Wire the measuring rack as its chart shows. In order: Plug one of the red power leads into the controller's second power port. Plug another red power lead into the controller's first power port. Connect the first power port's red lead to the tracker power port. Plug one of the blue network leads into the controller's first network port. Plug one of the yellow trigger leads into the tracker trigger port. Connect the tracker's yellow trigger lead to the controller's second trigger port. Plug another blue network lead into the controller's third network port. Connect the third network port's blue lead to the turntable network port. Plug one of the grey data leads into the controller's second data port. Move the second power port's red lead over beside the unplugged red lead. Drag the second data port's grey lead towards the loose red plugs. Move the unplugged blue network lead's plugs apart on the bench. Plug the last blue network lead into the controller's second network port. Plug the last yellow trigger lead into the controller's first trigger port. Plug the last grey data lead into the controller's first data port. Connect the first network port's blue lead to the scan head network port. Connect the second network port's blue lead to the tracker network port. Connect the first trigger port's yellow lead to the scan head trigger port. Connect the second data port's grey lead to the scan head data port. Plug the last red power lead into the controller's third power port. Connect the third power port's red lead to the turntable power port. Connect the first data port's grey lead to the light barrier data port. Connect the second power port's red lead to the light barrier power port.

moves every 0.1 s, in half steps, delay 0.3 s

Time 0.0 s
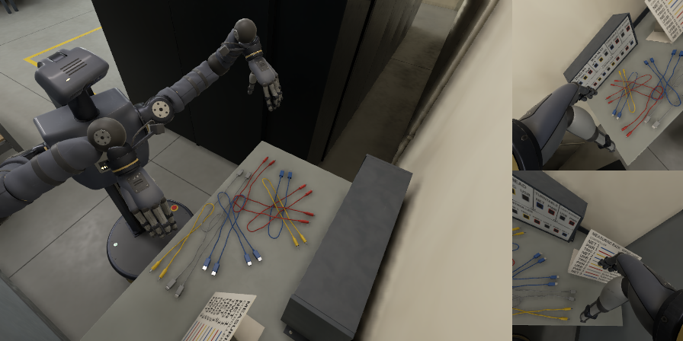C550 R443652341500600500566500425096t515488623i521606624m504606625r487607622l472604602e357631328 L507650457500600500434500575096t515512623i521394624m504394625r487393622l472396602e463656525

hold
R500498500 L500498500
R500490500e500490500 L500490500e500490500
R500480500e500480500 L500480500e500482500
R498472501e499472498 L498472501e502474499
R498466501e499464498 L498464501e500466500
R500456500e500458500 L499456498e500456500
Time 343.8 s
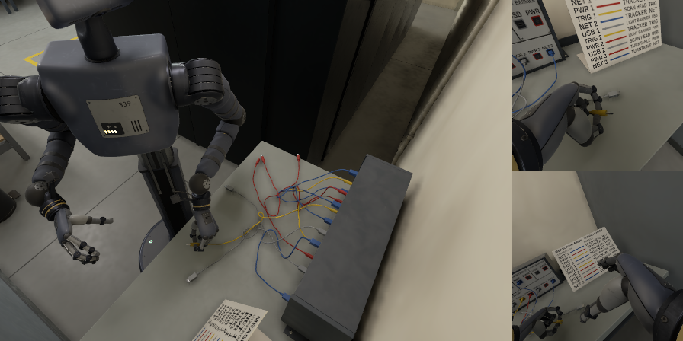C550 R396683338589546498508480402096t515488623i521606624m504606625r487607622l472604602e333672440 L454729354464586464429500571000t514464606i523446608m507455563r490458556l478458551e482675464

L581456525499442498500e498498504
L592456529502444499500e494498502
L598456531502444499500t504477484i505523480e503500498
L604458532502446499500e511504494
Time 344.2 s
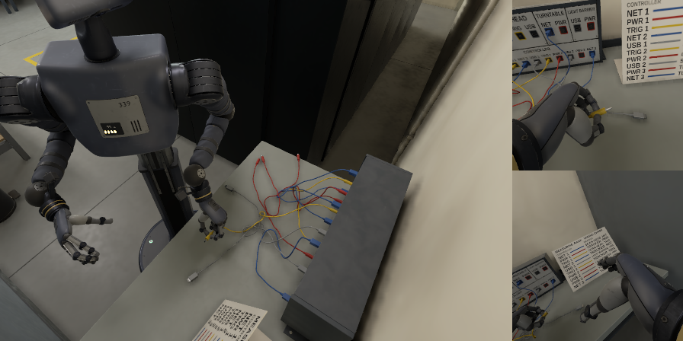C550 R396683338589546498508480402096t515488623i521606624m504606625r487607622l472604602e333672440 L468720358482586452406500535000t516464606i519445609m507455562r489457556l478458551e471673469

L610458533502448499500e504510489
L611460535503450500500e495516484
L610460533503450500500e508520474
L608460531502450499500e517524462
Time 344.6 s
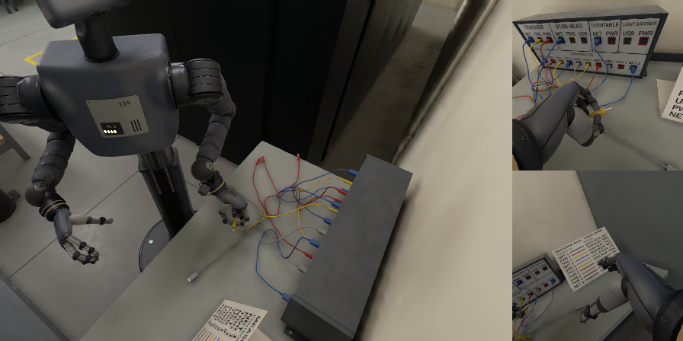C550 R396683338589546498508480402096t515488623i521606624m504606625r487607622l472604602e333671440 L490710365502586450400500495000t516464606i519445608m507455562r489457556l478458551e472672469

L611458532502448499500t502477485e517530452
L611460532503448500500e519536441
L610462530503450500500e526536431
L607476520503452500500e537534422
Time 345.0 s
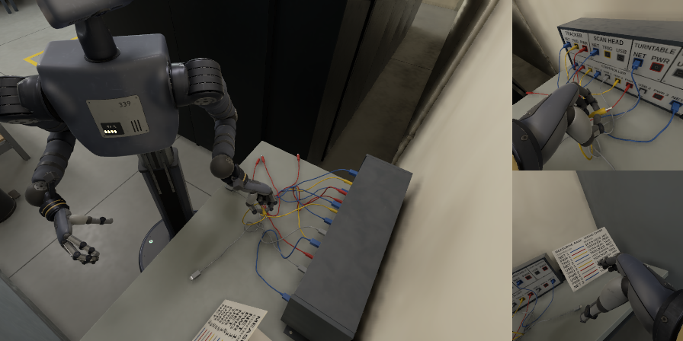C550 R396683338589546498508480402096t515488623i521606624m504606625r487607622l472604602e333672440 L515701373520587455409500459000t516464606i519445609m507455562r489457556l478458551e474676464

L602492509503454500500i505524479e527534410
L590512493503460500500e513532403
L572526483503468500500
L557530480502476499500
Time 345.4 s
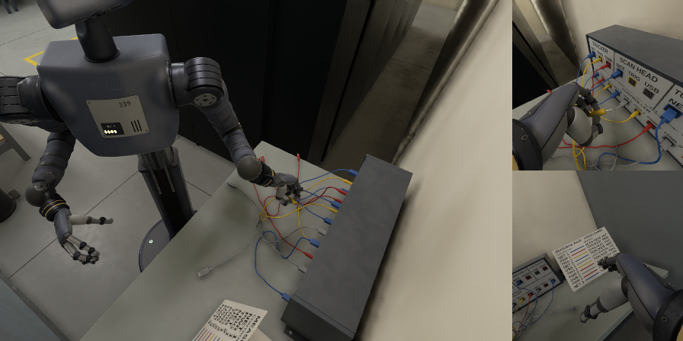C550 R396683338589546498508480402096t515488623i521606624m504606625r487607622l472604602e333672440 L539695379534588466429500430000t513464606i519445609m507455562r489457556l478458551e479683450

L544526482500482500500t503478486
L526516488500490500500
L511508494500496500500t503480488i505523480
L503502498500498500500t505485492i504519484m500499499r500500499
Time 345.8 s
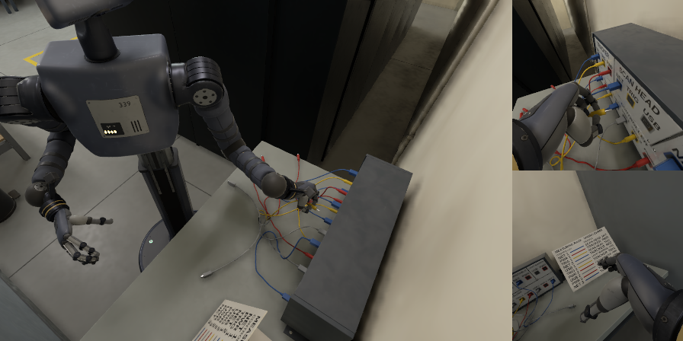C550 R396683338589546498508480402096t515488623i521606624m504606625r487607622l472604602e333671440 L554700376540588475446500416000t513464606i519445609m507455562r489457556l478458551e483688433

Lt508490497i503513490m500499498r500499498l500499499
L500500500t510493499i502509493m500499499r500499499
Li502509492
Lm500500501r500500501l501501501
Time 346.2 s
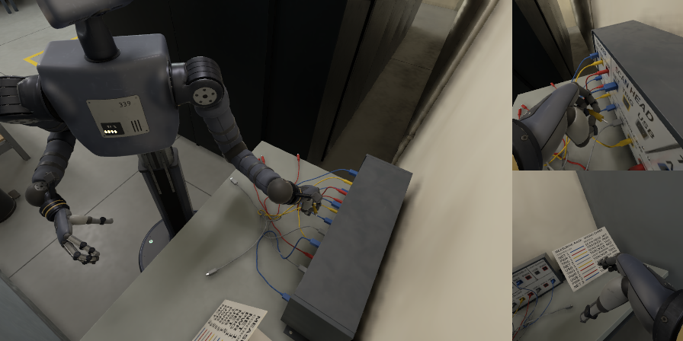C550 R396683338589546498508480402096t515488623i521606624m504606625r487607622l472604602e333672440 L556702375540588476449500414000t505462604i520449607m507455562r489457556l478458551e484688428

hold
hold
hold
hold
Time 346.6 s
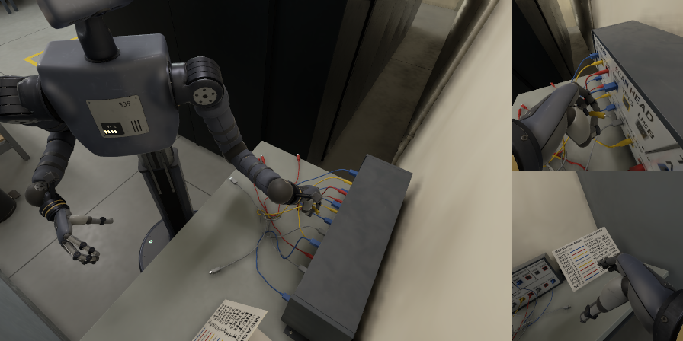C550 R396683338589546498508480402096t515488623i521606624m504606625r487607622l472604602e333672440 L556702375540588476449500414000t509465606i519446608m507454562r490456555l478458550e484688428

hold
hold
hold
hold
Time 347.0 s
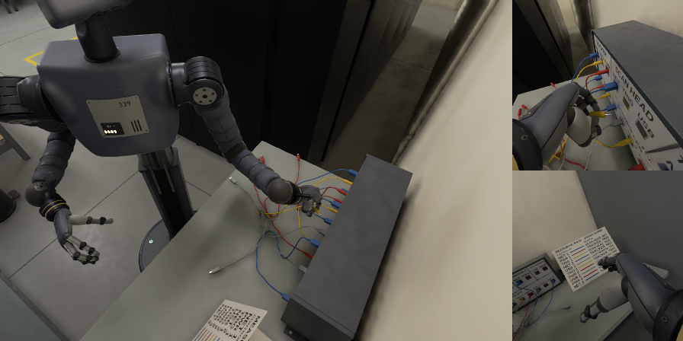C550 R396683338589546498508480402096t515488623i521606624m504606625r487607622l472604602e333672440 L556702375540588476449500414000t510465606i519446608m507454562r490456556l478458551e484688428

hold
hold
hold
Lt504489495
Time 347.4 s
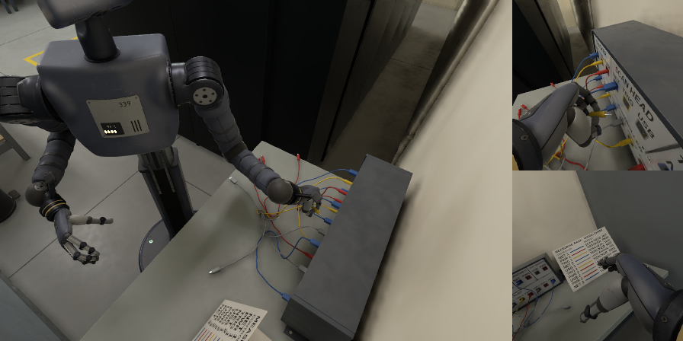C550 R396683338589546498508480402096t515488623i521606624m504606625r487607622l472604602e333672440 L556702375540588476449500414000t510465606i519447608m507454562r490456556l478458551e484688428

hold
hold
hold
hold
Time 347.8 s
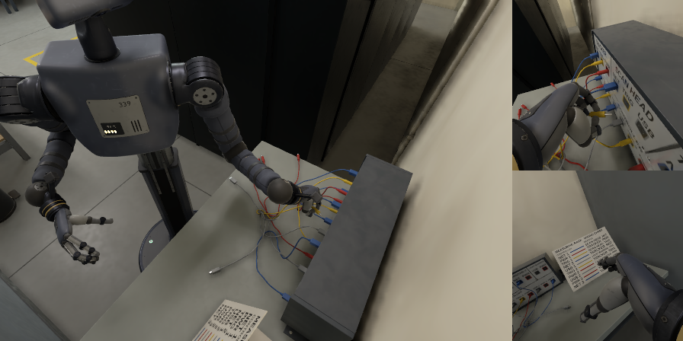C550 R396683338589546498508480402096t515488623i521606624m504606625r487607622l472604602e333672440 L556702375540588476449500414000t510465606i519447608m507454562r490456556l478458551e484688428

hold
hold
hold
hold
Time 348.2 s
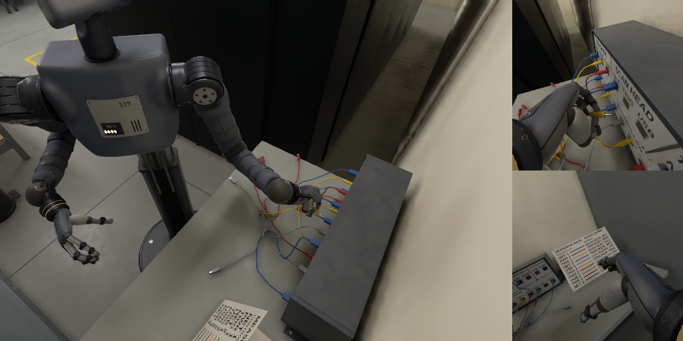C550 R396683338589546498508480402096t515488623i521606624m504606625r487607622l472604602e333672440 L556702375540588476449500414000t510465606i519447608m507454562r490456556l478458551e484688428

hold
hold
hold
hold
